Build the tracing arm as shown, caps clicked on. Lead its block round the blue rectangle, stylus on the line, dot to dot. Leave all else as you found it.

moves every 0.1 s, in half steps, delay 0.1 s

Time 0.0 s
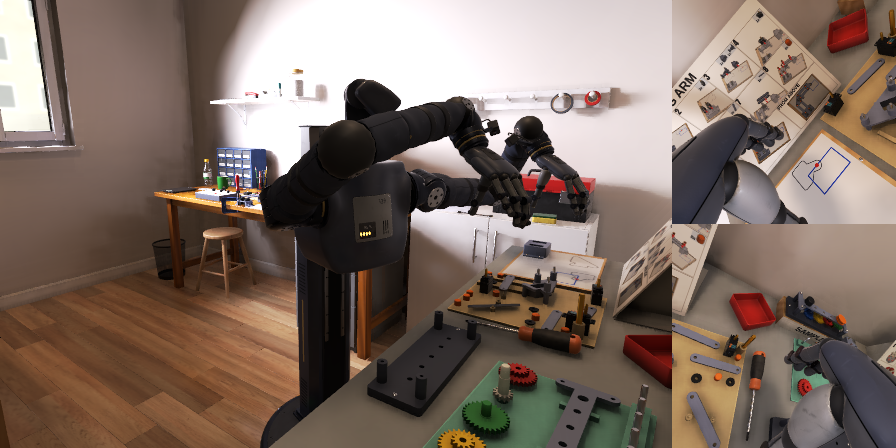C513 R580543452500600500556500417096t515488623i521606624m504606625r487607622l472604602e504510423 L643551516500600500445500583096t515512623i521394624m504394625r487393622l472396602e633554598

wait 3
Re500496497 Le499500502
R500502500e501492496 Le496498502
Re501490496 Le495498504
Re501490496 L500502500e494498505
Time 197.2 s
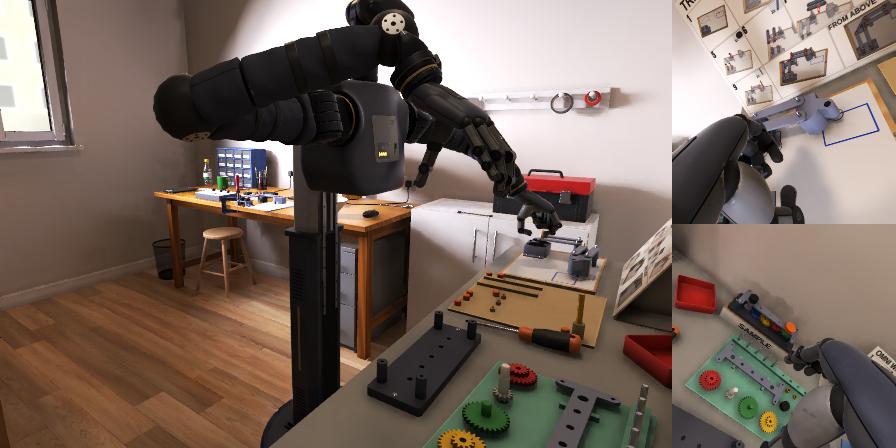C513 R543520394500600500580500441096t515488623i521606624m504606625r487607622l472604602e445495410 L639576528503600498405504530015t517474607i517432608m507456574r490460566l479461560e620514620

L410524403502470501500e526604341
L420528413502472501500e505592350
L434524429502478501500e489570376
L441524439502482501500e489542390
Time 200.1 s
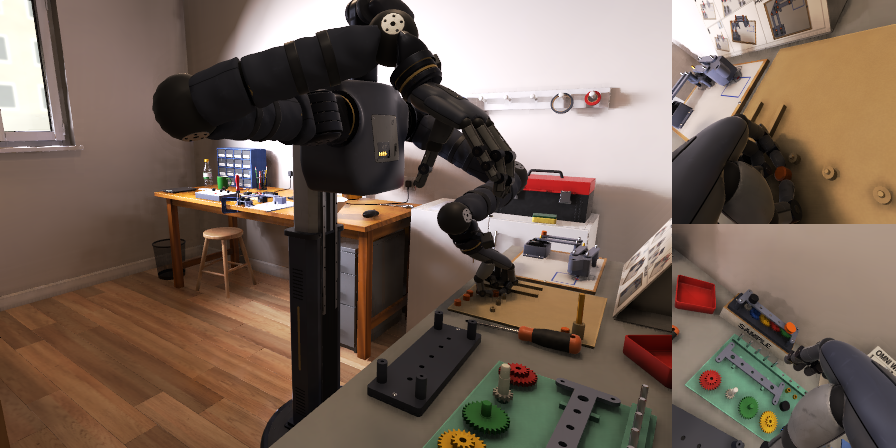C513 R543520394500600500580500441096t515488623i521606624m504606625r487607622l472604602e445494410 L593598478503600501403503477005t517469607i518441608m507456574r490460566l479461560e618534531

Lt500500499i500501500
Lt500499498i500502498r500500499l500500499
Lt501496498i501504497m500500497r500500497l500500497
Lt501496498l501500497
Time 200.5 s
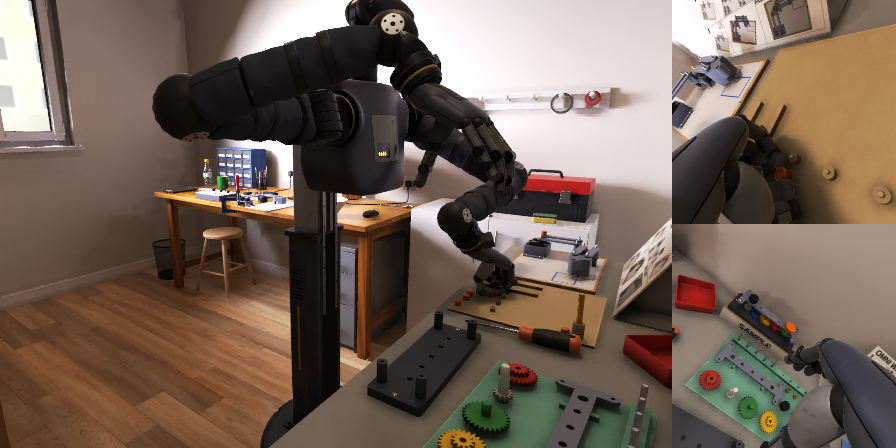C513 R543520394500600500580500441096t515488623i521606624m504606625r487607622l472604602e445494410 L593598478503600501403503477004t517468606i518442607m507456573r490460565l479461559e618534531

Lt501496499i501504498m500500497r500500497
Li501505499m500500497r500500497l501499497
Lt500497499m500500497
Li501505498m500500497r500500497
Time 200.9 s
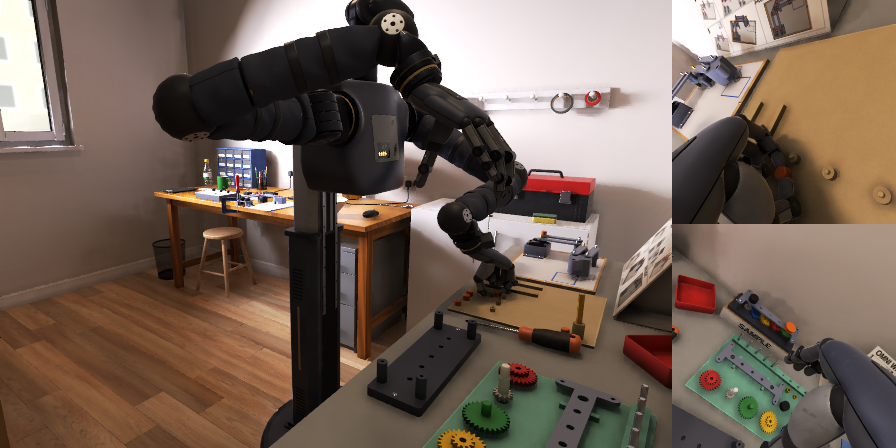C513 R543520394500600500580500441096t515488623i521606624m504606625r487607622l472604602e445494410 L593598478503600501403503477003t518467606i519442608m507456569r490460562l479460556e618534531

Lm500500497r500500497l500500498
hold
L500498500i500505497m500500497r500499497l500500498
L500488500
L500478503
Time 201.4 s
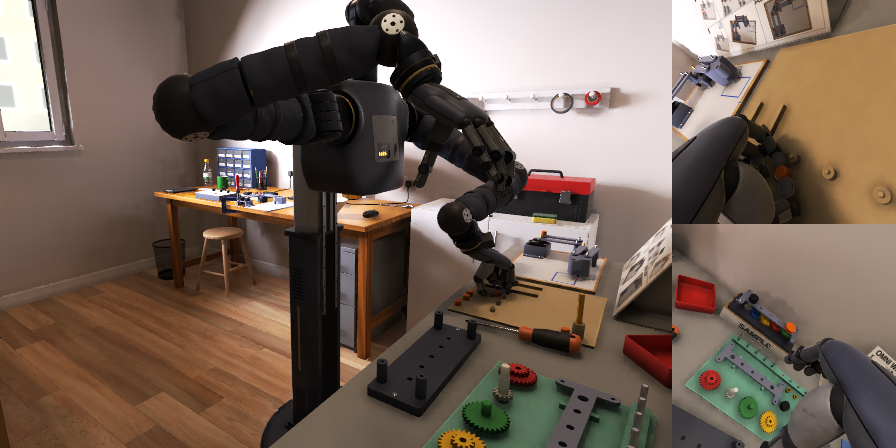C513 R543520394500600500580500441096t515488623i521606624m504606625r487607622l472604602e445494410 L593598478503600501403503477003t518467606i519442608m507456565r490460558l479460553e618534531

L511468519m500499498r500499499l500499499e521474509
L526460538e537458524
L548456559e556434545
L567458577r499499499l500499499e565410563
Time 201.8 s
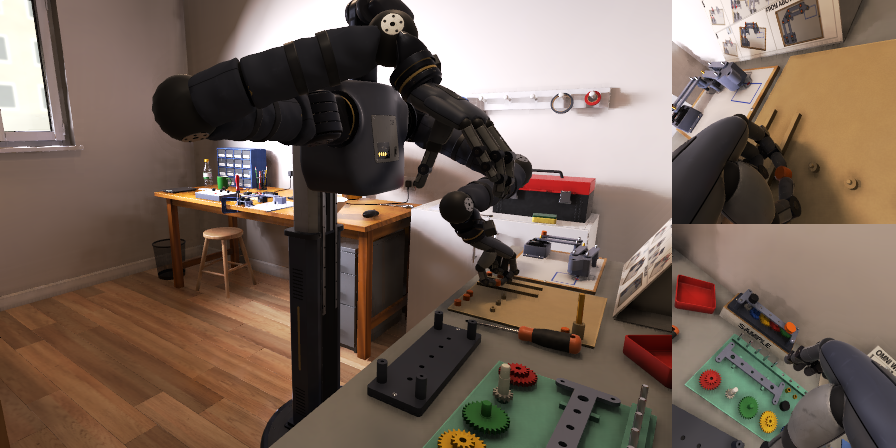C513 R542520393500600500580500441096t515488623i521606624m504606625r487607622l472604602e445495410 L596591482504600500403504477003t518467606i518442608m507455563r490459557l478459552e622529534

L578460585e559416584
L578464585e549438603
L576470589e538452618
L576474591e526454624
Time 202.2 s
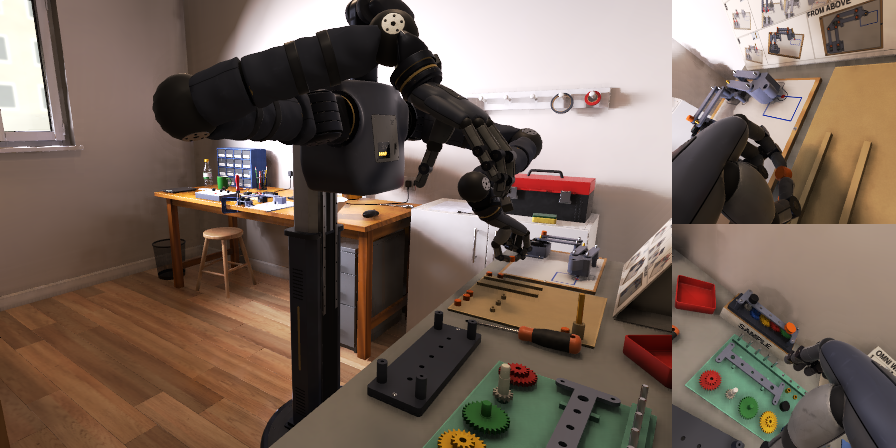C513 R543520394500600500580500441096t515488623i521606624m504606625r487607622l472604602e445495410 L614582502503600500403503477003t518467606i518442608m507455563r490458556l478458551e637510559

L573478592
L572482593
L576484594
L581486595
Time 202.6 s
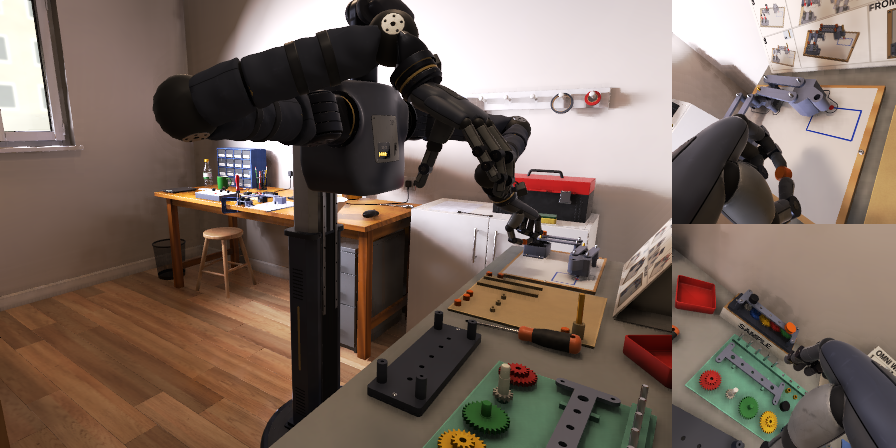C513 R543520394500600500580500441096t515488623i521606624m504606625r487607622l472604602e445495410 L628578520503600500403503477003t518467606i518442608m507455563r490458556l478458551e638504581

L582490596
L581494595
L571498585501500498500
L556502571
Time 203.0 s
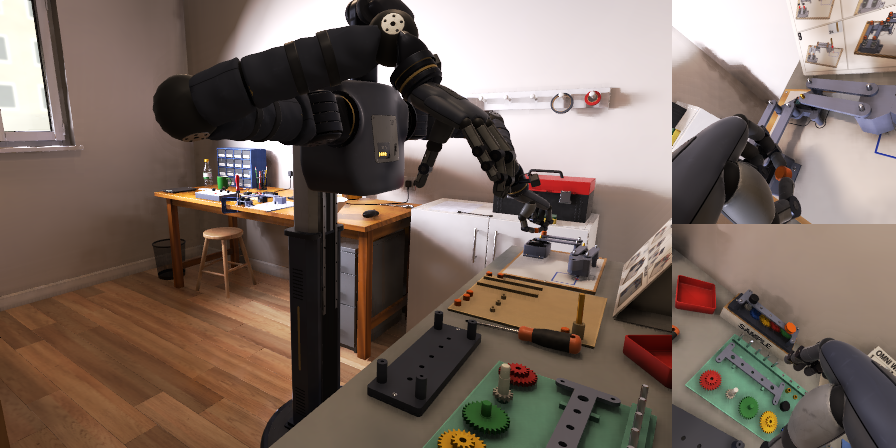C513 R543520394500600500580500441096t515488623i521606624m504606625r487607622l472604602e445495410 L648575544503600501403503477003t518467606i518442608m507455563r490458556l478458551e625499616

L539512548
L524522528
L512524514
L504518505
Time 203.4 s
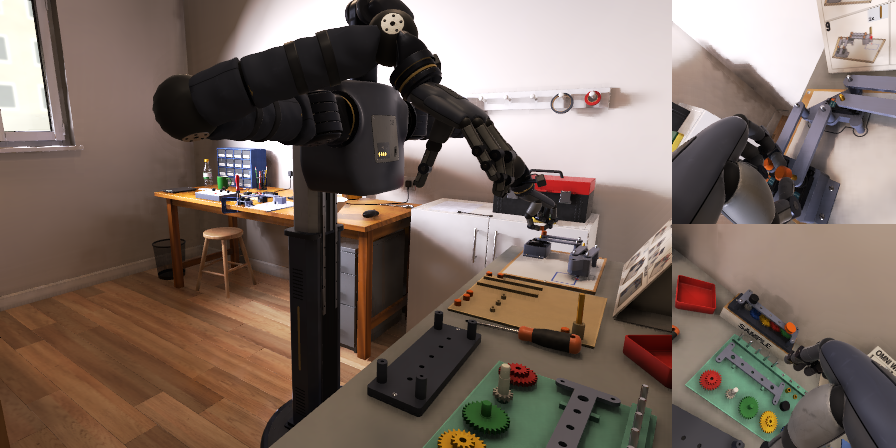C513 R542520394500600500580500441096t515488623i521606624m504606625r487607622l472604602e445495410 L655578553503600501403503478003t518467606i518442608m507455563r490458556l478458551e621500622

L500508500
hold
hold
hold
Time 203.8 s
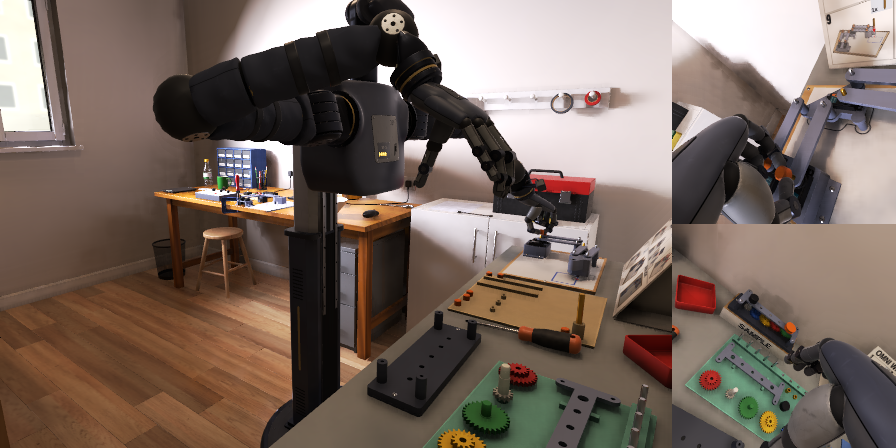C513 R543520394500600500580500441096t515488623i521606624m504606625r487607622l472604602e445495410 L655580554504600501403504477003t518467606i518442608m507455563r490458556l478458551e621500622

L501504498
L501506498499500502500
L500510500e504496495
L500512500
L500510500
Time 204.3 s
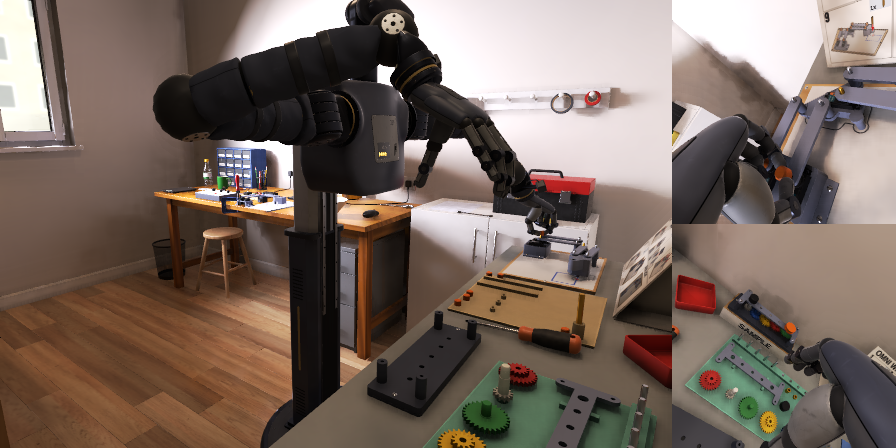C513 R543520394500600500580500441096t515488623i521606624m504606625r487607622l472604602e445494410 L656582554503600500403503477003t518467606i518442608m507455563r490458556l478458551e622500621

hold
hold
hold
Lt499498499i500503499
Lt501500500i500501500
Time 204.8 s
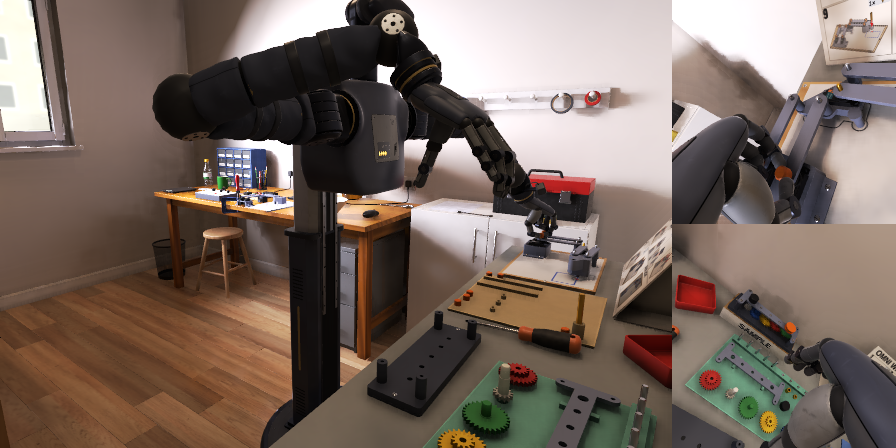C513 R543520394500600500580500441096t515488623i521606624m504606625r487607622l472604602e445494410 L656583554503600500403503477003t518467606i518442608m507455563r490458556l478458551e622500620

Lt500502500i500499500
Lt500503500i500497499
Lt500505501i500496499
Lt499507500i499491499m500501503r500501502l500501501
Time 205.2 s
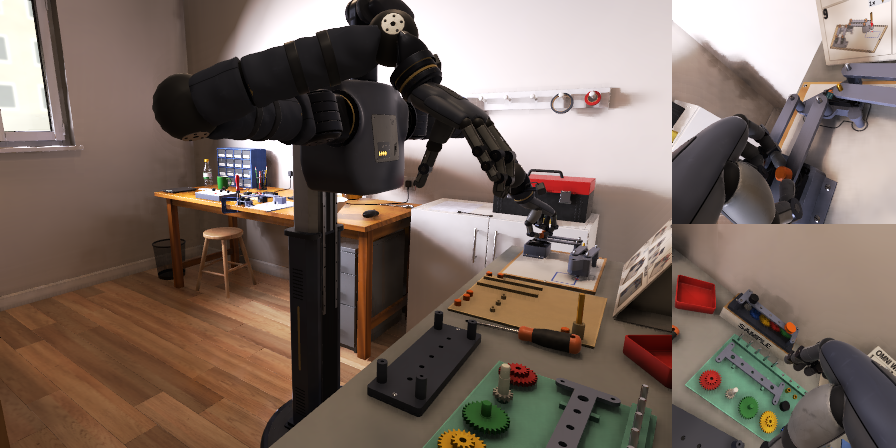C513 R543520394500600500580500441096t515488623i521606624m504606625r487607622l472604602e445494410 L656583554503600500403503477007t518469606i518440608m507455563r490458556l478458551e622500620

Lt499505500i499493500m500501507r501503503l500500503
Lt499502499m500502507r500501506l500501503
Lm500501507r500501504l501502506
Lm499500505r500500503
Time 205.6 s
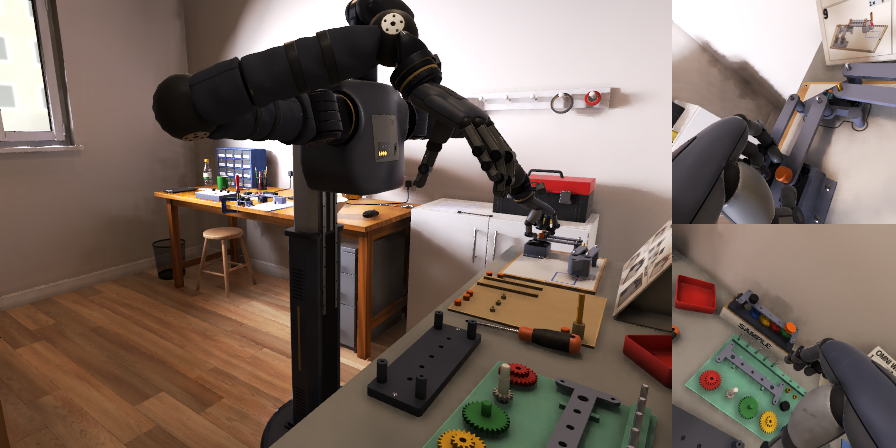C513 R543520394500600500580500441096t515488623i521606624m504606625r487607622l472604602e445494410 L656583554503600500403503477015t517475606i517432607m507457569r490460560l478459554e622500620

L500498500r500500502l500500503
Lr500500502l500500502
L499488502m500500501r500500502
L499474502r500500502l501501502
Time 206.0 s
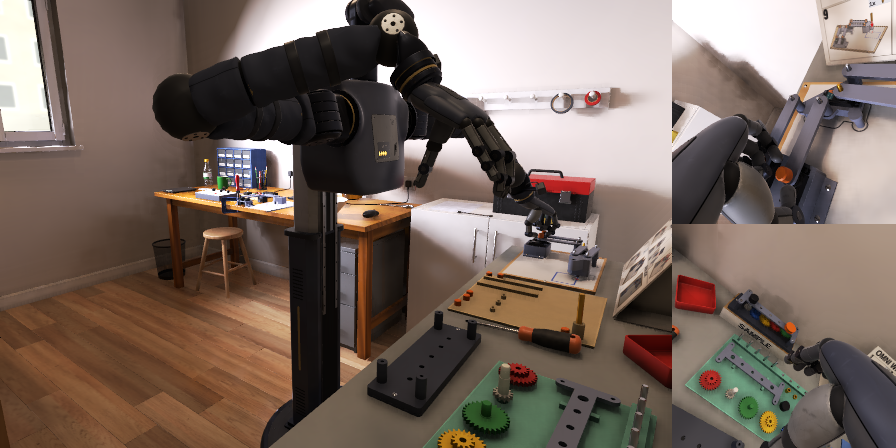C513 R543520394500600500580500441096t515488623i521606624m504606625r487607622l472604602e445494410 L655582554503600501403503477015t517474606i517432608m506457574r490460564l478460558e622500621

L510472503r500500502
L530484508501500498500r500500502
L534500508
L519512505
